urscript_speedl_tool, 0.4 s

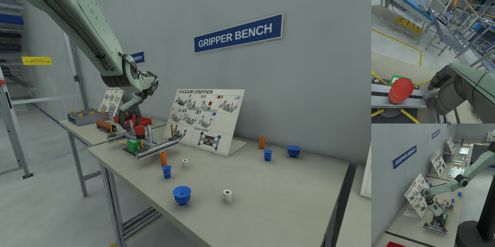R -295 242 896, 0 100 0, -95 0 -30, 18, tips 19 37 148, 31 75 150, 8 74 149, -13 49 78. Base. Camera 1193, -2 26 97, 100 7 0

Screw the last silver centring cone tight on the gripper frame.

speedl(in_tool([0.000, 0.001, 0.001, 0.01, 0.00, 1.15]), a=5)
rq_move(250)
set_thumb([0.001, 0.013, -0.006])
set_index([-0.001, -0.011, -0.003])
set_middle([-0.002, -0.010, -0.004])
set_ring([0.000, 0.000, -0.006])
set_base([0.000, 0.000, 0.000])
